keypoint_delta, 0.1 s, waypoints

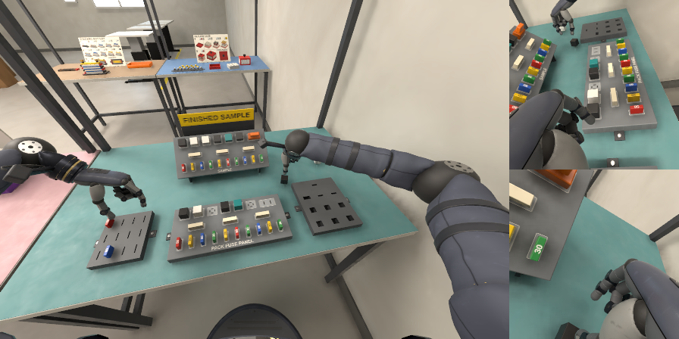R 125 476 498, 0 100 1, 16 -1 99, 25, tips 15 19 124, 15 75 125, 6 43 74, -10 40 66, -21 39 60. L -354 409 258, 20 91 -36, -87 0 -49, 42, tips 15 -8 124, 15 -86 125, 6 -44 74, -10 -40 66, -22 -39 59. Base. Head 0 45. Camera 552, 0 70 71, 100 0 0

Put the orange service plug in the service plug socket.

R500504507499500493501501502t500499500i500500500m500500500r500500499l501500500 L500503507504499500496500496t500500500i500500500m500500500r500500500l500500500 B570500501 E499500
